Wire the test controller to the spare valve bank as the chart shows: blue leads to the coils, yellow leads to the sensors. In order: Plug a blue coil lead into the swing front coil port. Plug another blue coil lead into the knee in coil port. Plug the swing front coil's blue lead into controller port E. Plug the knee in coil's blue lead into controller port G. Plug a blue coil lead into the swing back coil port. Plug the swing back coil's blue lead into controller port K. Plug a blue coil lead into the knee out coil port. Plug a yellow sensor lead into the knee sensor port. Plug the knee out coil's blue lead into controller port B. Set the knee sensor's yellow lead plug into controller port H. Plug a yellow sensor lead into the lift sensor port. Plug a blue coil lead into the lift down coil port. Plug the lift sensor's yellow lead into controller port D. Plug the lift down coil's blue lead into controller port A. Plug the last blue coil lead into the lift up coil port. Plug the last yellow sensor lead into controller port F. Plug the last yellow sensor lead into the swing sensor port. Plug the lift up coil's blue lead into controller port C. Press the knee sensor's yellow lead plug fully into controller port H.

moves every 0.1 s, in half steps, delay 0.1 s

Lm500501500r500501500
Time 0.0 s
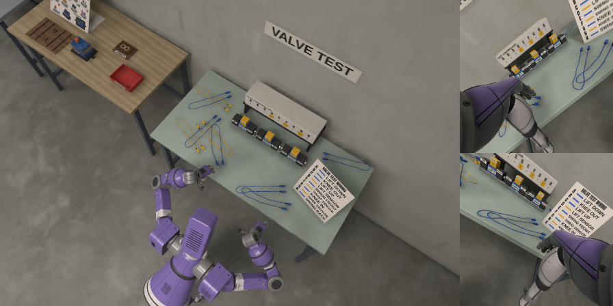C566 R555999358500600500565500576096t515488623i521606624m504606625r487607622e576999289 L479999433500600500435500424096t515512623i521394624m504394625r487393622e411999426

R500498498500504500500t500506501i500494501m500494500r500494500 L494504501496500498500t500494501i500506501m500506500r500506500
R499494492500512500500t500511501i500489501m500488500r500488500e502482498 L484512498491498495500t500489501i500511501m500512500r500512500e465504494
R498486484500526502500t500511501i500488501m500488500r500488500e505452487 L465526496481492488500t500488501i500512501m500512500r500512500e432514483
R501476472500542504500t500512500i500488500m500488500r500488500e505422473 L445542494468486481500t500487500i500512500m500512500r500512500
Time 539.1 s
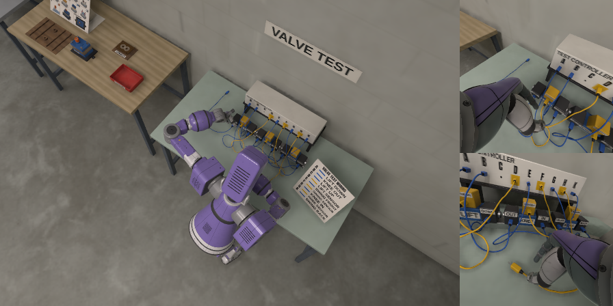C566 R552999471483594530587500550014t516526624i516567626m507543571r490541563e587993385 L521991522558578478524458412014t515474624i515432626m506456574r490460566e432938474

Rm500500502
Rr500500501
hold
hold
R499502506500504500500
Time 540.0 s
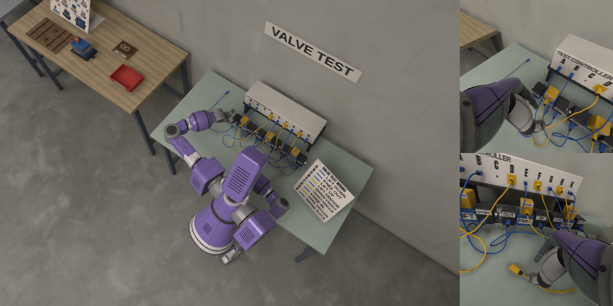C566 R552999472484594530589500545014t515526624i515567626m506543574r490540566e584993387 L521991522558579478524458412014t515474624i515432626m506456574r490460566e432938474

R478532537502520500500
R483534528502514500500
R492530517500508500500
R497524508500506500500e483498510
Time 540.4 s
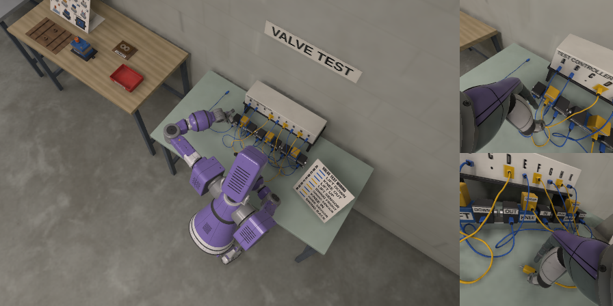C566 R548999480488594532594500533014t515526624i515567626m506543574r490540566e572994394 L521991522558579478524458412014t515474624i515432626m506456574r490460566e432938474

R498516504
R500508502
hold
hold
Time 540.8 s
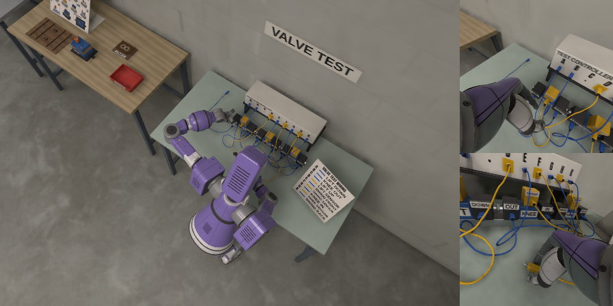C566 R547999481489594532595500530014t515526624i515567626m506543574r490540566e570994395 L521991522558579478524458412014t515474624i515432626m506456574r490460566e432938474

Rt500501500i500498500
Rt500505499i500494499r500500499
Rt500503500i500497500r500501500
Rt500505500i500494500
Ri500495500r500500501
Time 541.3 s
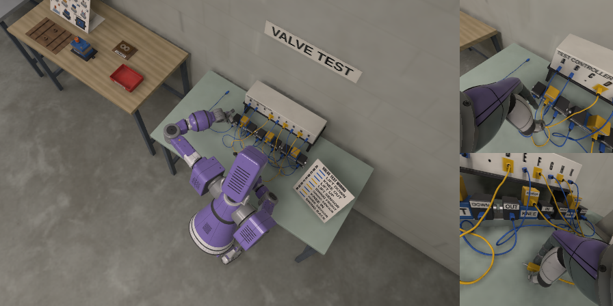C566 R547999481489594533595500531009t515529624i516563625m506543574r490540565e570994395 L521991522558579478524458412014t515474624i515432626m506456574r490460566e432938474

Rt499504500i500494500
Rt500504500i501494500
Rt500501500i500498500
Rt501508497i502491496m500500499r500500499
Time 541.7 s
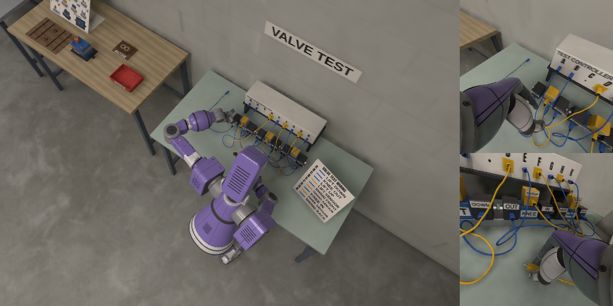C566 R547999481489594533595500531004t515532625i516559626m506543574r490540566e570994395 L521991522558579478524458412014t515474624i515432626m506456574r490460566e432938474

Rt502517494i503483493m500500497r500500497
Rt502523491i504478490
Rm500500497r500500497
R500496500m500500497r500500497
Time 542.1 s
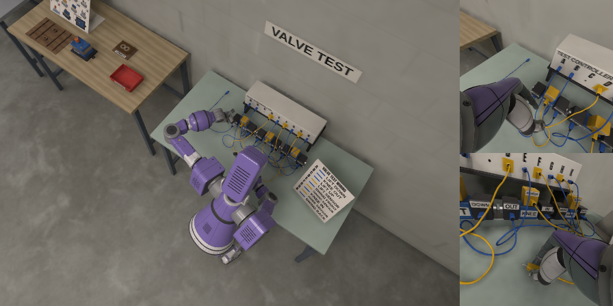C566 R547999481489594533595500531001t515534624i517557625m506543572r490540564e570994395 L521991522558579478524458412014t515474624i515432626m506456574r490460566e432938474

R502488500t503521492m500500497r500500497
R504478500m500500497r500500497
R504466498
R502458496m500500497r500501497
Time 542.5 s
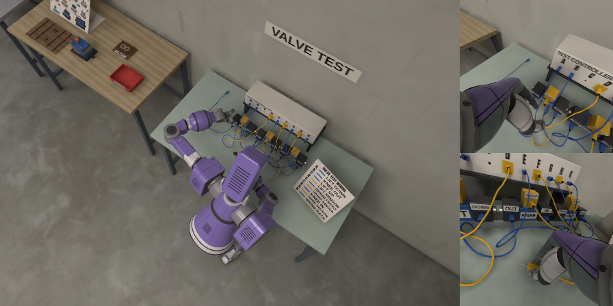C566 R548999481489594533595500531001t515534624i517557625m506544568r490540560e571993395 L521991522558578478524458412014t515474624i515432626m506456574r490460566e432938474

R501454494
R501452494m500500497r500501498
R502462496e515486506
R502472498m500501498r500501498
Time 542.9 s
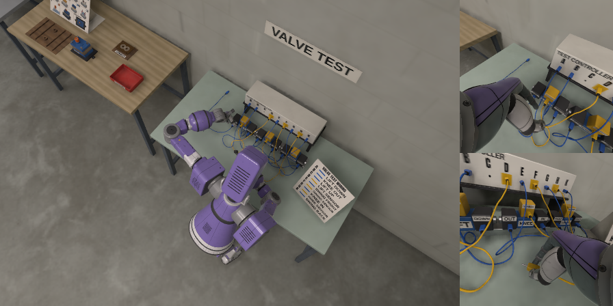C566 R548999480489594533595500531001t515534624i517557625m506544565r490541558e573992395 L521991522558578478524458412014t515474624i515432626m506456574r490460566e432938474

R502486500
hold
hold
R502484498
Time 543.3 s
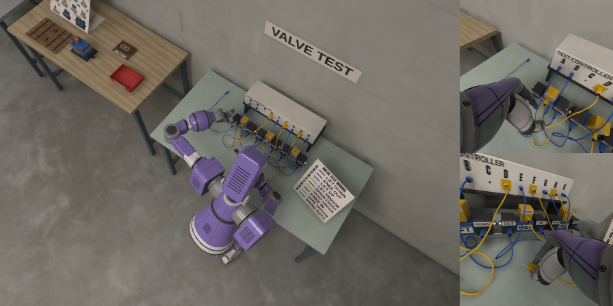C566 R549999480489594533595500531002t515534624i517557625m506545563r490542556e575990396 L521991522558578478524458412014t515474624i515432626m506456574r490460566e432938474

R510468497500504500500
R535450492498516502500t504521492r500501500e530464513
R563442487496528502500e552438521
R587438485494538505500e564422519
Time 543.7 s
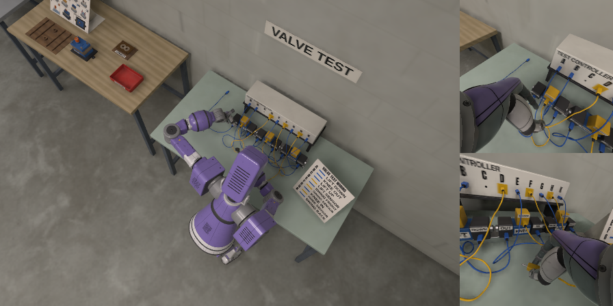C566 R552999479490594533597501526002t515534624i517557625m506545563r490542556e578987397 L521991522558578478524458412014t515474624i515432626m506456574r490460566e432938474

R605446483493544507500e566414513 L500502500
R613454486495546507500e561410508
R619460487495550507500e555414502
R619472485495550509500e542436496
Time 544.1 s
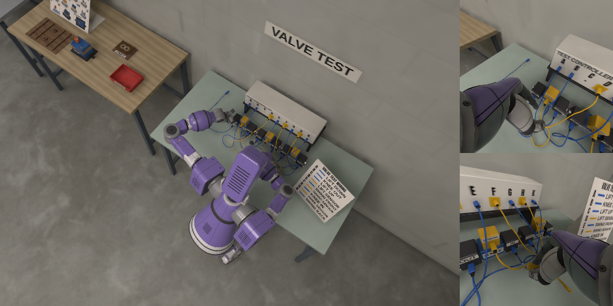C566 R573999476496595532600505496002t516534624i517557625m506545563r490543556e591970400 L521990522558578478524458412014t515474624i515432626m506456574r490460566e432938474

R621480483495550509500e533450490
R617498484497548508500e521472490
R617512486499548506500
R600534492499542506500
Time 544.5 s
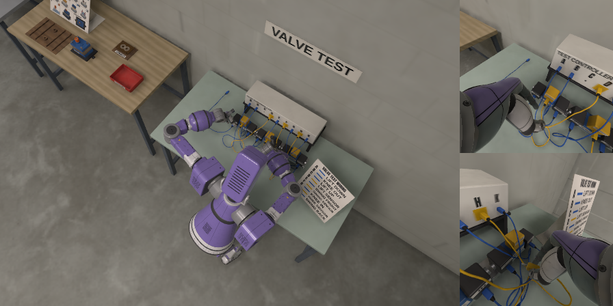C566 R598999473501596529591511461002t516534624i517557625m506545563r490543556e598959398 L521991522558578478524458412014t515474624i515432626m506456574r490460566e432938474

R584548493499536506500
R550548501500522502500
R523538508502510500500
R503532510
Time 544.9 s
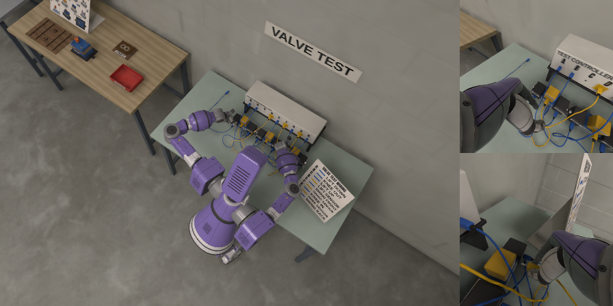C566 R615999471504596528578514439002t516534624i517557625m506545563r490543556e596962399 L521991522558579478524458412014t515474624i515432626m506456574r490460566e432938474

R495526511
R491518513500500498500
R489510513
R491504509
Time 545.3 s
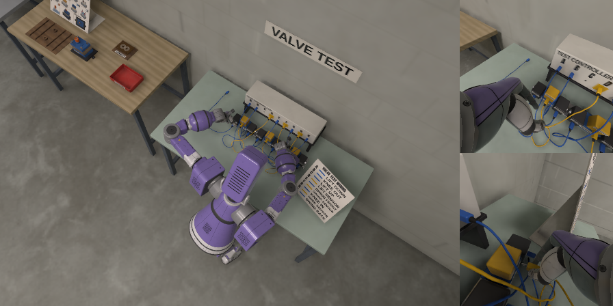C566 R615999474505596528577514438002t516534624i517557625m506545563r490543556e592964402 L521991522558579478524458412014t515474624i515432626m506456574r490460566e432938474

R493500507
R496498504
hold
hold
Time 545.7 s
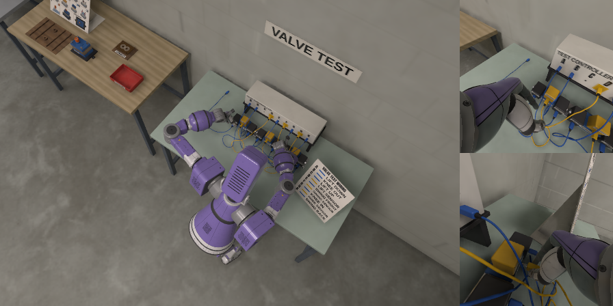C566 R614999475505596528577514438002t516534624i517557625m506545563r490543556e590964404 L521991522558579478524458412014t515474624i515432626m506456574r490460566e432938474

hold
R498498500500502500500
R498496500502506500500
R498496502
hold
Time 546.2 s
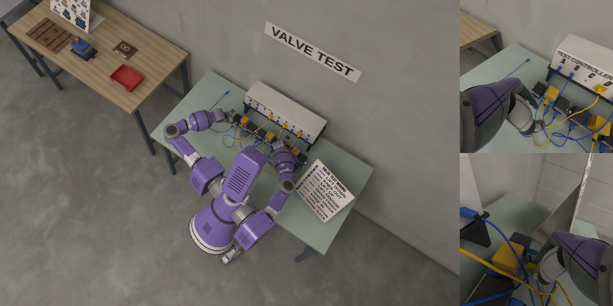C566 R613999475506596529576514436002t516534624i517557625m506545563r490543556e589964404 L521991522558579478524458412014t515474624i515432626m506456574r490460566e432938474

R502500504
R505500508
R505500508
R505500508t504521492
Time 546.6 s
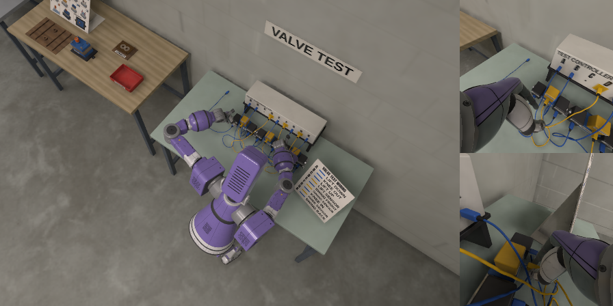C566 R614999477506596529576514436002t516534624i517557625m506545563r490543556e588963405 L521991522558579478524458412014t515474624i515432626m506456574r490460566e432938474

R505500506t501522492i503478490
R505500506
hold
R500500504500500500500
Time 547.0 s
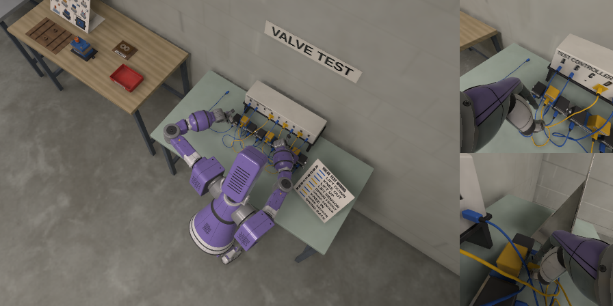C566 R615999477506596528575514436001t516535624i519557625m506545563r490543556e586963406 L521991522558579478524458412014t515474624i515432626m506456574r490460566e432938474

hold
hold
hold
R501500508t503524490i502474488
R501500510502502500500t503527489i502472486
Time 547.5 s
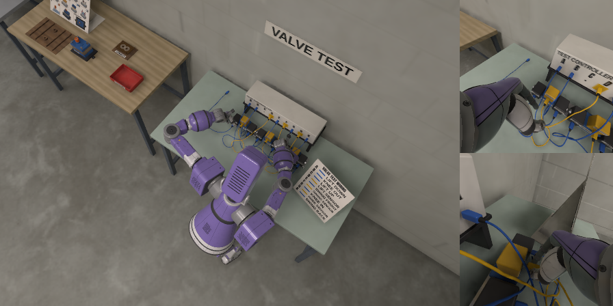C566 R615999477506596528575514435001t515535624i519557626m506545563r490543556e586963407 L521991522558579478524458412014t515474624i515432626m506456574r490460566e432938474

R503498512t503527488i503471485
R505498510500502500500t504528488m500501499
R503498512500502500500
R503498514
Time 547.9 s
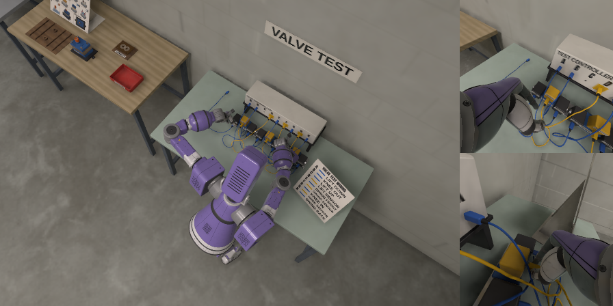C566 R616999478507596528574514434001t514535623i516558626m506545563r490543556e582962409 L521991522558579478524458412014t515474624i515432626m506456574r490460566e432938474

R504498516
R504500516
R503500514
hold
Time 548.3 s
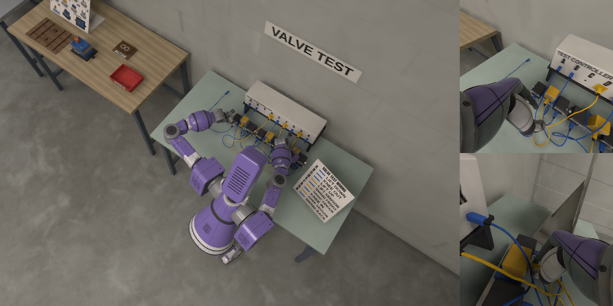C566 R616999479507596527573514433001t512537623i516559626m506546562r490543556e577960412 L521990521558579478524458412014t515474624i515432626m506456574r490460566e432938474

hold
hold
hold
R497498506
R496498502t506526489
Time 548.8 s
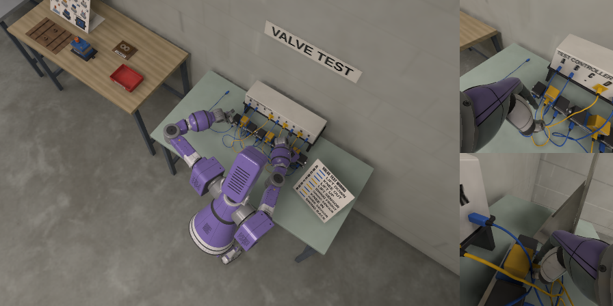C566 R617999480507596528573514433001t512537623i516559626m506546562r490543556e575960413 L521991522558579478524458412014t515474624i515432626m506456574r490460566e432938474

R496498500t505518493i504478490m500499503r500499502
R496498500t503502499i500495497r500499505
R494496499t503491501i500507500m500499510r500497507
R493490495t502490501i499509500m500499506r500498507
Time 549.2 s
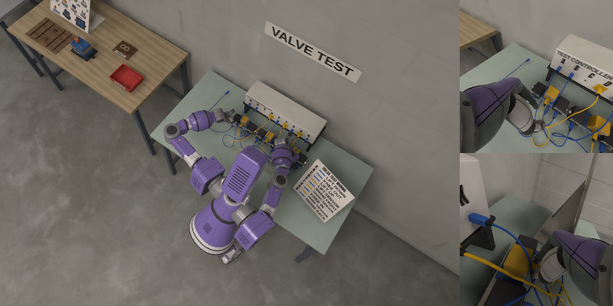C566 R616999480507596528574514434001t513536623i515559625m506545565r490542558e579961411 L521991522558579478524458412014t515474624i515432626m506456574r490460566e432938474

R492478485500500500500t501489501i499508500r500499505
R493466469500502498500t500495501m500500502r500500503e568496461
R493448450502500496500t500499500i500501500m500500502r500500502e587490445
R491436435501498494500i500499500m500500502e592474436
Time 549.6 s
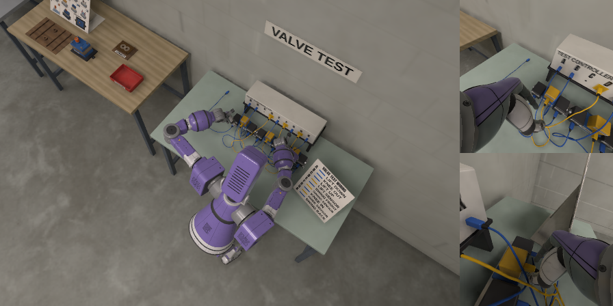C566 R615999477508595529574514434016t515525624i515568625m507544571r490540565e588961406 L521991522558578478524458412014t515474624i515432626m506456574r490460566e432938474

R494424424503498492500m500500502e587466430
R497424414503498492500e579468425
R502416405505496491500e572470416
R506414401507496493500e565460413
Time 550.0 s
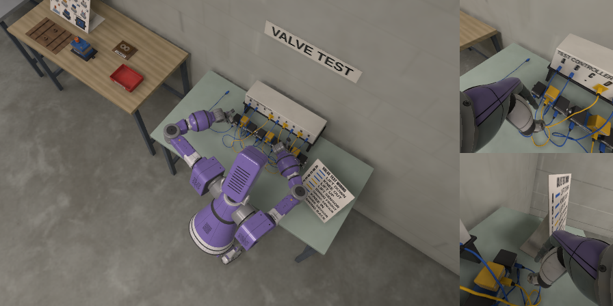C566 R614999462513594532576511435014t515526624i515568625m507543574r490540566e606955392 L521991522558578478524458412014t515474624i515432626m506456574r490460566e432938474

R510416404508494495500e557444414
R512418408508494497500e551436410
R514414408510492499500e544424401
R516414406512492503500e534408386
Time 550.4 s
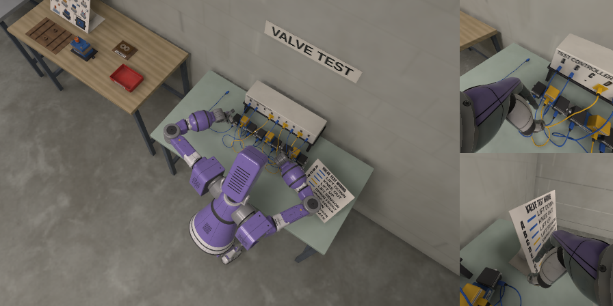C566 R615987442516591539579512440014t515526624i515568625m507544574r490540566e619945373 L521991522558578478524458412014t515474624i515432626m506456574r490460566e432938474

R518412402513490505500e521400371
R514416404513490509500e508426364
R512420406516488514500e497460356
R515416410516488518500
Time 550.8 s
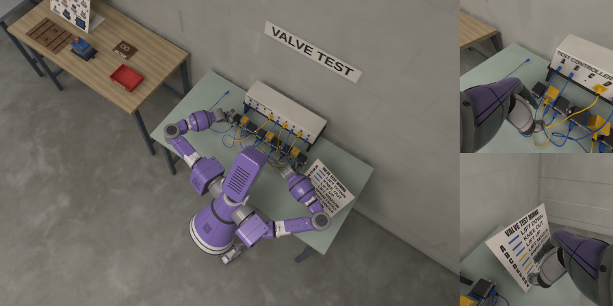C566 R619969423511587549583519447014t515526624i515568625m507544574r490540566e624927347 L521991522558578478524458412014t515474624i515432626m506456574r490460566e432938474

R516420420516488518500
R513432434512488519500
R507450453510488517500
R505468471507492513500
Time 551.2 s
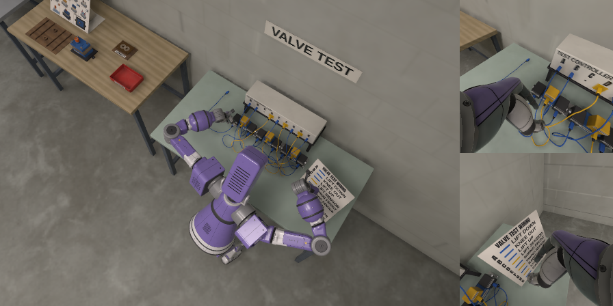C566 R621953406495581558583535457014t515526624i515568625m507544574r490540566e621926321 L521991522558578478524458412014t515474624i515432626m506456574r490460566e432938474

R503482486505496510500
R502492496
hold
hold
